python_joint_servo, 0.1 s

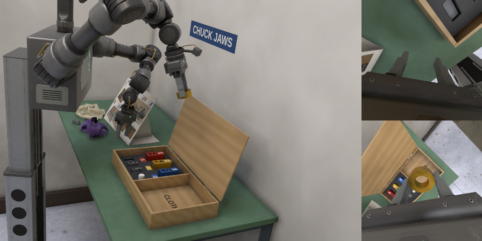R joints 140 29 -117 115 -73 19 5, 521 -237 508, 33 -8 -94, -23 -97 0, 53. L joints 80 34 -120 134 -63 -23 -34, 286 223 116, -13 -6 -99, -60 -79 13, 58. Torso joints 924. Base. Camera 389 -1510 880, 10 93 -35, 99 -6 12
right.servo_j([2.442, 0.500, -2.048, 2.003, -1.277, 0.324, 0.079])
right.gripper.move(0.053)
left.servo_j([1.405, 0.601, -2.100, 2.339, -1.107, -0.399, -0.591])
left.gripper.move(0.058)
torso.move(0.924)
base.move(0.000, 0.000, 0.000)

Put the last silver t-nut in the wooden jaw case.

right.servo_j([2.445, 0.500, -2.048, 2.004, -1.278, 0.326, 0.079])
right.gripper.move(0.043)
left.servo_j([1.389, 0.756, -2.122, 2.370, -1.080, -0.409, -0.566])
